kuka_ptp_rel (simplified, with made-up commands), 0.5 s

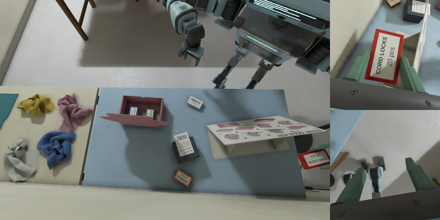R joints 144 60 -95 123 105 -95 64, 423 -264 150, 0 0 -100, 0 -100 0, 70. L joints 143 56 -70 74 102 -90 -14, 617 379 367, 50 -38 -78, -61 -79 0, 50. Torso joints 307. Base. Camera 949 31 980, -23 -25 -94, -63 78 -6

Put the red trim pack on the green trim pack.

R: PTP_REL {A1 0.02, A2 -0.01, A3 0.01, A4 0.04, A5 0.01, A6 -0.01, A7 0.05}
L: GRIP(41.0)
SET_base({forward 10.8, left -41.5, turn_left 2.06})
